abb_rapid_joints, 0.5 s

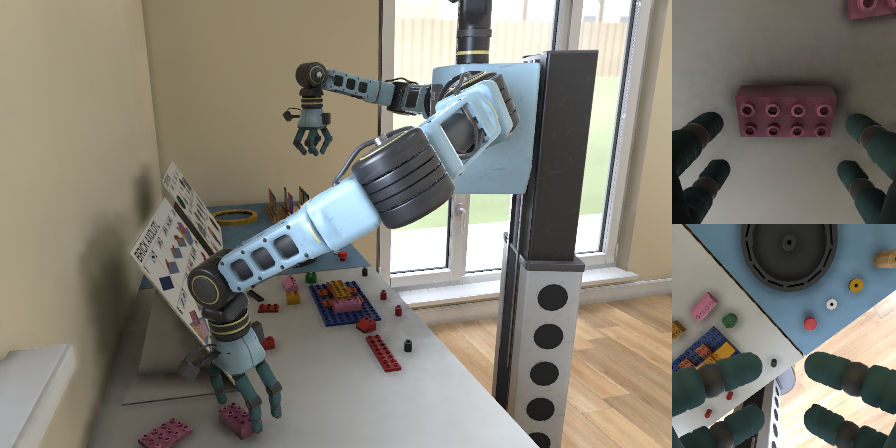R joints 84 75 -71 112 -87 103 -33, 421 -339 317, 0 0 -100, -34 -94 0, 22, tips 19 -19 109, 19 19 109, -19 20 109, -19 -20 109. L joints 65 66 -97 85 -90 62 -22, 426 379 33, -9 -11 -99, 77 -64 0, 79, tips 18 48 131, 19 -48 132, -19 -47 132, -19 47 132. Torso joints 712. Base. Camera 211 1041 511, 10 -96 -27, -99 -10 -1
T_ROB_R: MoveAbsJ [83.7,75.3,-70.7,112.2,-86.5,103.0,-33.1], vmax, fine, tool0;
T_ROB_R: g_MoveTo 21.8;
T_ROB_R: Set_thumb [18.6,-19.2,108.6];
T_ROB_R: Set_index [18.6,18.8,108.7];
T_ROB_R: Set_middle [-18.6,19.6,108.7];
T_ROB_R: Set_ring [-18.6,-19.8,109.2];
T_ROB_L: MoveAbsJ [64.6,66.0,-96.6,85.0,-89.8,62.4,-22.1], vmax, fine, tool0;
T_ROB_L: g_MoveTo 79.1;
T_ROB_L: Set_thumb [18.5,47.6,131.4];
T_ROB_L: Set_index [18.6,-47.7,131.9];
T_ROB_L: Set_middle [-18.6,-46.9,131.8];
T_ROB_L: Set_ring [-18.6,46.8,131.7];
Set_torso [712.4];
Set_base [0.0,0.0,0.0];

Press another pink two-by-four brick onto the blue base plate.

T_ROB_R: g_MoveTo 22.1;
T_ROB_R: Set_thumb [18.6,-18.9,108.3];
T_ROB_R: Set_middle [-18.6,19.3,108.5];
T_ROB_R: Set_ring [-18.6,-19.8,109.3];
T_ROB_L: MoveAbsJ [64.1,65.0,-97.4,83.7,-89.8,60.9,-22.3], vmax, fine, tool0;
T_ROB_L: g_MoveTo 80.6;
T_ROB_L: Set_thumb [18.5,46.6,131.3];
T_ROB_L: Set_index [18.6,-47.3,131.6];
T_ROB_L: Set_middle [-18.6,-45.7,131.0];
T_ROB_L: Set_ring [-18.6,45.9,131.2];
Set_base [0.1,0.1,0.0];
